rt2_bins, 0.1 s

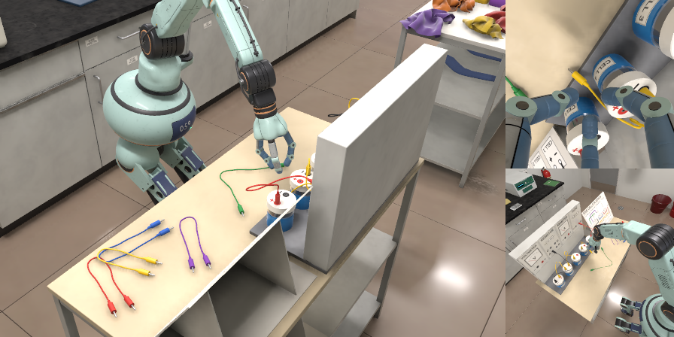R 536 -263 121, 32 -6 -94, 94 -5 33, 28, tips 0 -22 147, 19 11 147, -20 12 147. Base. Camera 1003 -1303 984, -37 70 -61, 88 48 2

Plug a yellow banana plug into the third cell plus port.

0 126 125 123 127 128 130 204 128 128 128 128 128 128 128 128 128 128 128 128
